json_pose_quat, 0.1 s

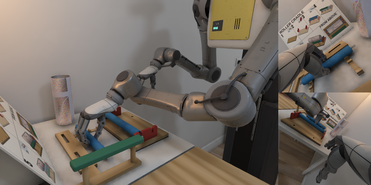R 369 -240 81, 9 3 -100, 93 34 10, 104, tips 9 -10 133, 25 112 135, 7 113 135, -11 113 131. L 654 37 24, 19 8 -98, -91 -35 -21, 22, tips 15 -31 134, 25 -70 136, 6 -70 135, -12 -68 132. Base. Camera 635 615 351, -25 -93 -28, -97 26 1
{"right": {"position": [0.369, -0.240, 0.081], "rotation": [0.027, 0.572, 0.819, 0.040], "gripper": 0.104, "thumb": [0.009, -0.010, 0.133], "index": [0.025, 0.112, 0.135], "middle": [0.007, 0.113, 0.135], "ring": [-0.011, 0.113, 0.131]}, "left": {"position": [0.654, 0.037, 0.024], "rotation": [0.087, -0.819, 0.565, -0.057], "gripper": 0.022, "thumb": [0.015, -0.031, 0.134], "index": [0.025, -0.070, 0.136], "middle": [0.006, -0.070, 0.135], "ring": [-0.012, -0.068, 0.132]}, "base": [0.000, 0.000, 0.000]}

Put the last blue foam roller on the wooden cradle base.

{"left": {"position": [0.654, 0.037, 0.025], "rotation": [0.086, -0.819, 0.564, -0.057], "gripper": 0.007, "thumb": [0.017, -0.059, 0.124], "index": [0.023, -0.053, 0.130], "middle": [0.006, -0.063, 0.132], "ring": [-0.011, -0.063, 0.130]}}
